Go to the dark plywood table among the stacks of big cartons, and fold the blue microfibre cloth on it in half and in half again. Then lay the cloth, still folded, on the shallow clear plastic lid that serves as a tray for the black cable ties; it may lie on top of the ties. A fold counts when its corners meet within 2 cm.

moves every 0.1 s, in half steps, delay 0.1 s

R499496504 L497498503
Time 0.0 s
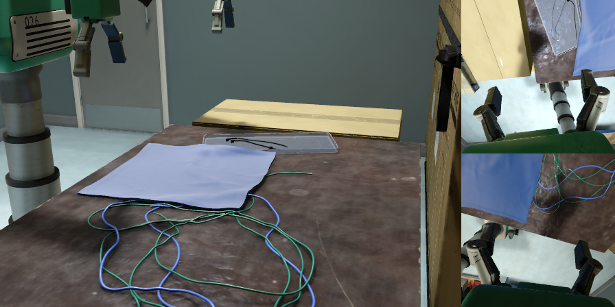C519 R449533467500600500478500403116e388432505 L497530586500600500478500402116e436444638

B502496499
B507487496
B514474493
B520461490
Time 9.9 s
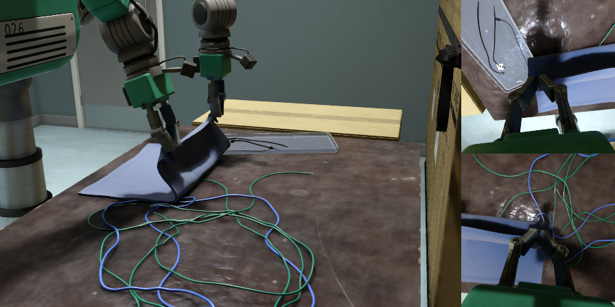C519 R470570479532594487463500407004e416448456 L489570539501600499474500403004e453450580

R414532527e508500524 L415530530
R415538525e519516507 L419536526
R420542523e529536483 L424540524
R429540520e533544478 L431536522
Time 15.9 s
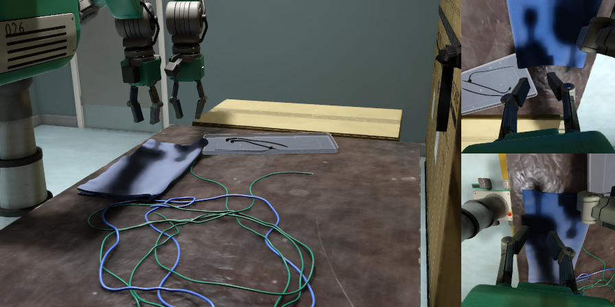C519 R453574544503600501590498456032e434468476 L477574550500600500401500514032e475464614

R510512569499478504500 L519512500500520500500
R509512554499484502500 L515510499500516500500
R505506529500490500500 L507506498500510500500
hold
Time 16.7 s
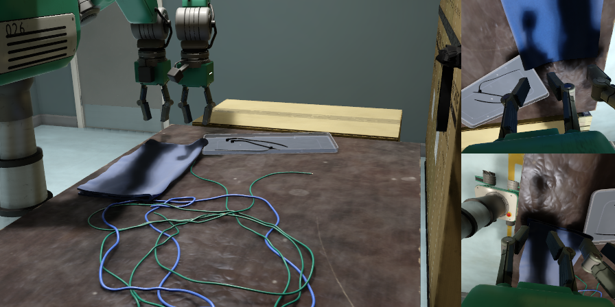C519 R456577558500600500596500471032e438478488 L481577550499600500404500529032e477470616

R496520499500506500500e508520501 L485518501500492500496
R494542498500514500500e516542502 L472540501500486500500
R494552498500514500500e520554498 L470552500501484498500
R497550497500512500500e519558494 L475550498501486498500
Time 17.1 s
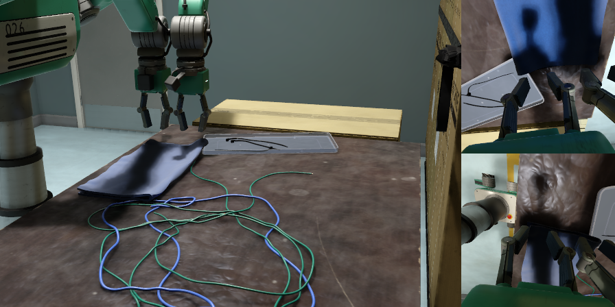C519 R456584558499600500593500464032e440484488 L477585550500600500402500521028e478471611

R497544497e517556493 L484542498
R496532499e512542496 L492532499
R498516499 L498516499
hold
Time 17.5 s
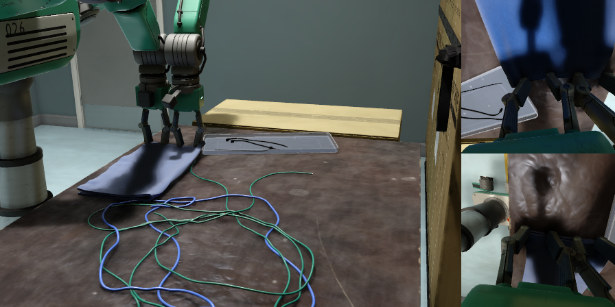C519 R456592558499600499592500461032e443492487 L476592550500600500402500518028e480475607

hold
hold
R496502499500500500490 L498502499500500500490
R496502499500500500490 L498502499500500500490
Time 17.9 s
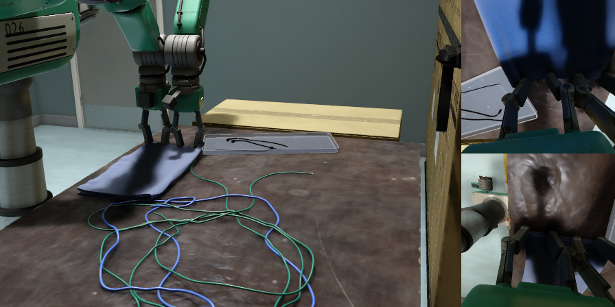C519 R456592557500600499592500461032e443492488 L475592550500600500402500518028e480475607

R496502499502500501490 L498502499500500500490
hold
R496502499502500501490 L500502500500498500490
R494502500499500502490 L500502500500498500490
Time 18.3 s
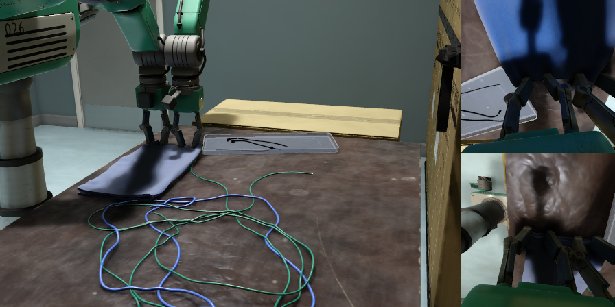C519 R456592557501600500592499461024e443492487 L475592550500600499402500518019e480475607

R494502500499500502490 L498502499500500500490
R494502500501500503490 L498502499500500500494
R494502500502500501491 L498500499503500499495
R494502500502500501492
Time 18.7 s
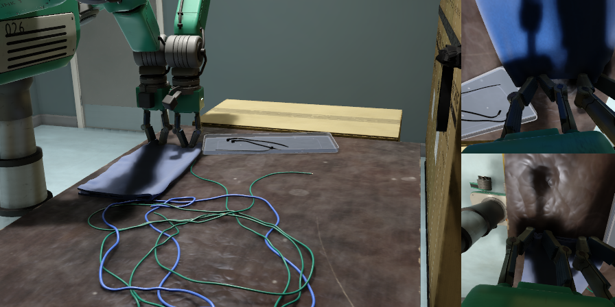C519 R456592557501600499592499461015e443492488 L475592550500600499402500518002e480475607

R494502500501500503492 L497500501500500500500
R494502500501500503492
hold
R492502499502500501495
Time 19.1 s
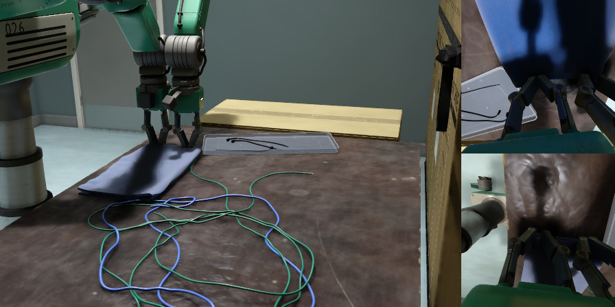C519 R456592557500600499592499461009e443492488 L475592550499600499402500518001e480475607

R491500501502500501495
hold
R494502500499500502500
hold
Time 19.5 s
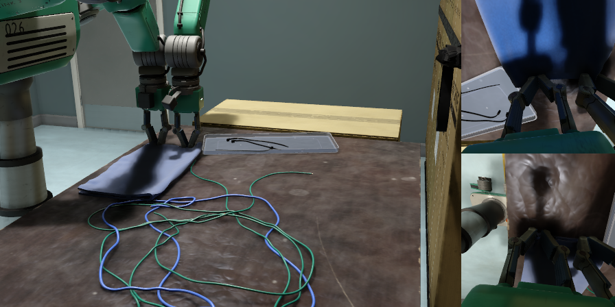C519 R456592557501600499592499461008e443492488 L475592550499600499402500518001e480475607

hold
L500480500501500498536
L500462500
L498456499e493484521
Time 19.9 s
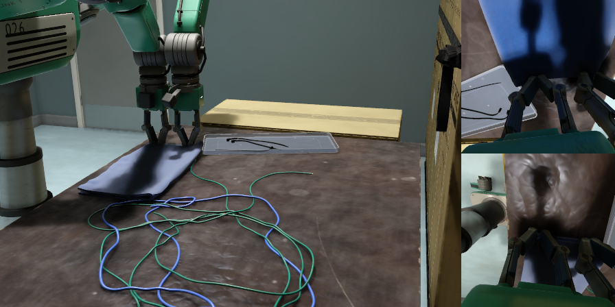C519 R456592557500600499592500461008e443492488 L476589550500600499402500518000e479472608

L496464499
L498478499
hold
hold
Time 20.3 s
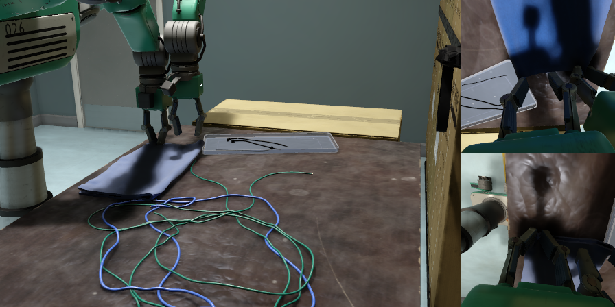C519 R456592557500600499592500461008e443492488 L476584550500600499402500518037e478470611

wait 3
R491494501 L494498498
R485488501 L492500497
R482490504e502506494 L489502496
R482494504e504514495 L488502498
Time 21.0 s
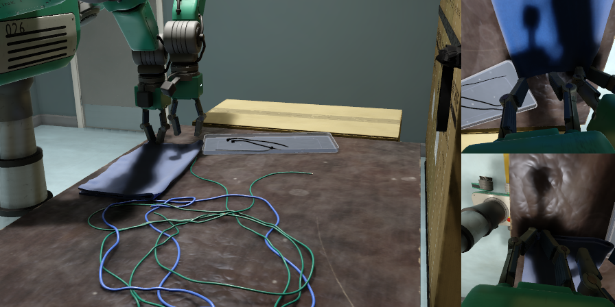C519 R454591558500600499592500461007e443491487 L475584550500600499402500518037e478470610

R487496502
L496498499
hold
hold
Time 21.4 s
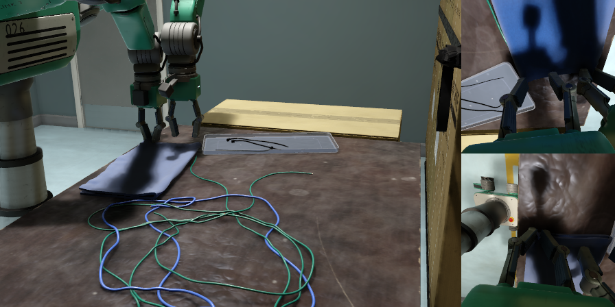C519 R452591558500600499592500461007e443492487 L474585550500600499402500518037e478470609

hold
hold
L497496497
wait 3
L502516507
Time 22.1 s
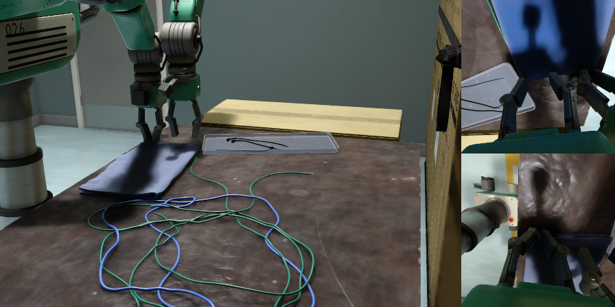C519 R452591558500600499592500461007e443492487 L474585550500600499402500518037e478470609

L504534514500498500500
L502536511
L499526504
L498514499
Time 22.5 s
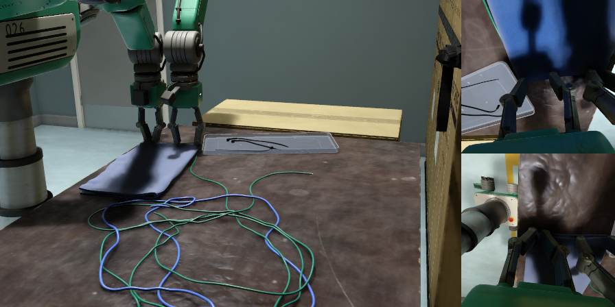C519 R453591559500600499592500461007e443492487 L475591552500600499401500517037e479474608

L496504499
hold
hold
L498504499502500501490
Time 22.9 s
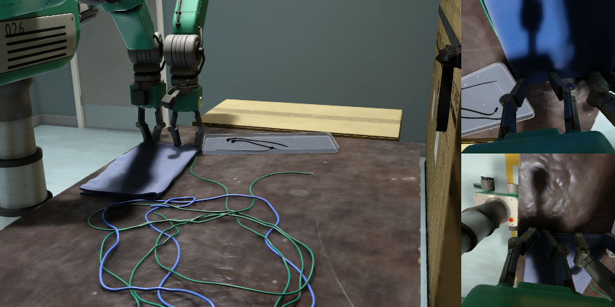C519 R452591559500600499592500461007e443492487 L475592552500600499401500517037e479474607

L498504499502500501490
L498504499500500500490
hold
L498504499500500500490
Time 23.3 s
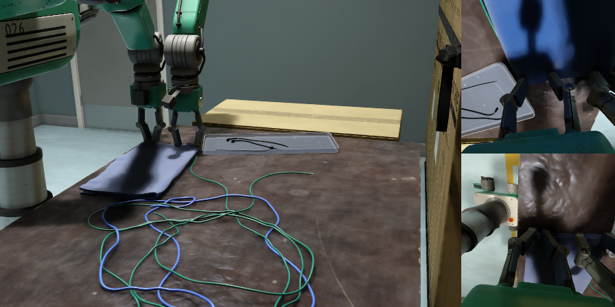C519 R453591558500600499592500461008e443492487 L475592552500600499401500517029e479474607

R496498499 L498506499500500500490
L498504499500500500490
L498504499500500500490
L500504500501498498493
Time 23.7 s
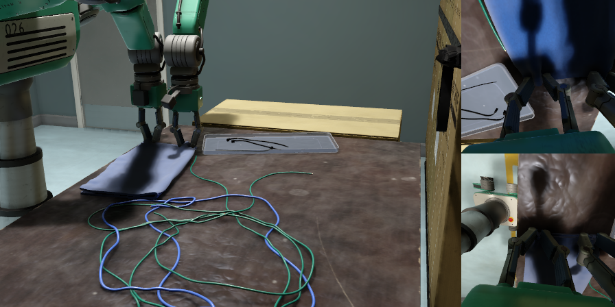C519 R453591558500600499592500461008e443492487 L474592552499600499402500517013e479474608

L500504500501498498493
L500504500500500500495
L503504499500500500495
L503504499501500498495
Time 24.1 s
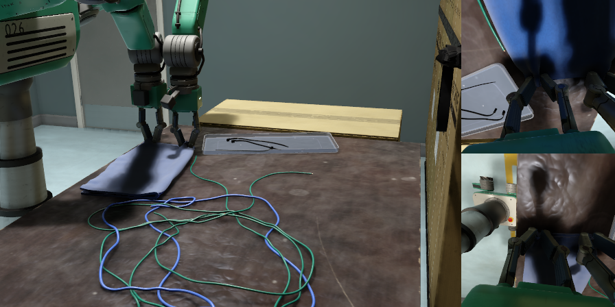C519 R453591558500600499592499461008e443492487 L474592552499600499401499517009e479474608

Le506512502
hold
hold
R491478490 L498482489
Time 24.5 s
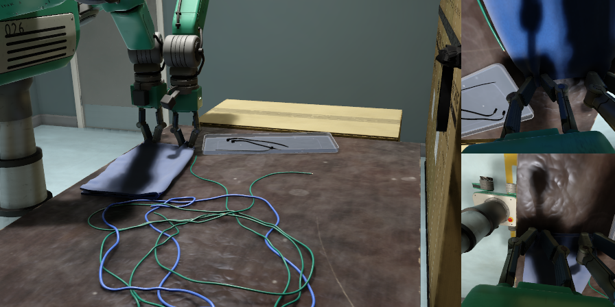C519 R453591558500600499592499461008e443492487 L474592552500600499401500517009e480475608

R487456476 L496460475501498498500
R484440461502498501500e494464451 L493442455
R481436447e490460437 L489434441500496500500
R480440431499496502500e487460430 L485438427
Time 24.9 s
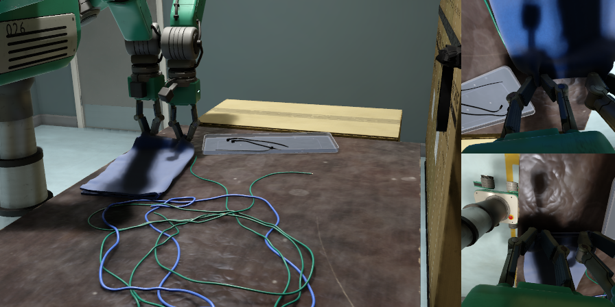C519 R452582552501600500592499462008e441484478 L473584546500600500401500516009e477470605

R478448424499496502500e482462424 L484444418501496498500
R476460417499496502500e480470419 L483454411501496498500
R474470412e478476418 L481464409498496499500
R474482410499496502500e475482415 L482478407498494499500
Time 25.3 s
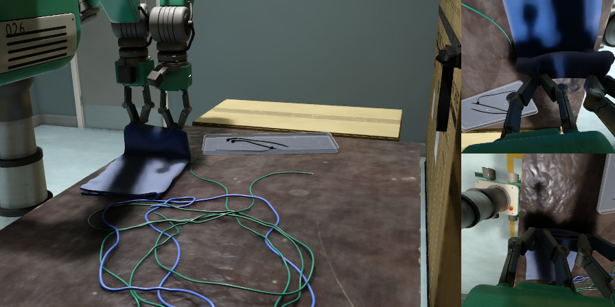C519 R448572536501600500594499465008e436476461 L469574529499600501401499514009e474468594

R476494411499496502500e474490419 L483490405
R474508410499496502500e474502423 L481504404499496497500
R474518412499496502500e473506425 L479514408499494497500
R475526419499496502500e476512434 L483520416
